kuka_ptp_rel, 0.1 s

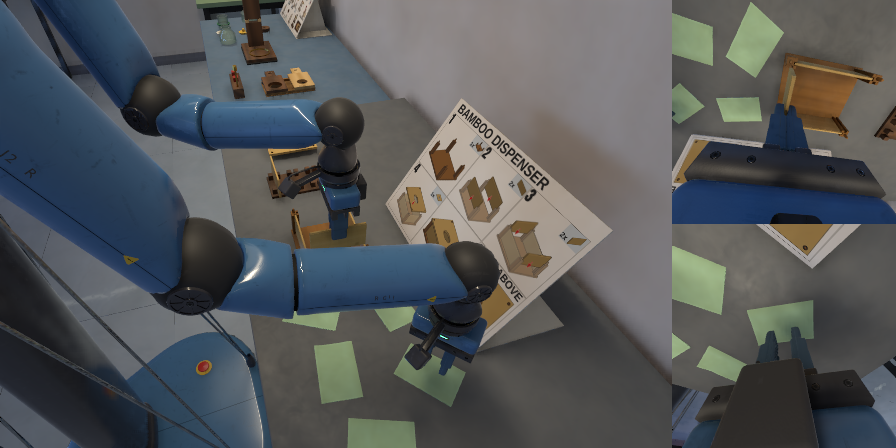R joints 11 17 67 0 -84 -50, 525 -301 50, 0 0 -100, 63 -78 0, 22. L joints -35 16 83 0 -99 30, 451 -44 132, 0 0 -100, 9 100 0, 4. Torso joints 797. Base. Camera 262 -542 657, 25 68 -69, 94 -35 0

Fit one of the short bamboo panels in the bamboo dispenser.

L: PTP_REL {A1 0.03, A2 -0.07, A3 -0.54, A4 0.00, A5 0.61, A6 -0.03}
L: GRIP(0.0)
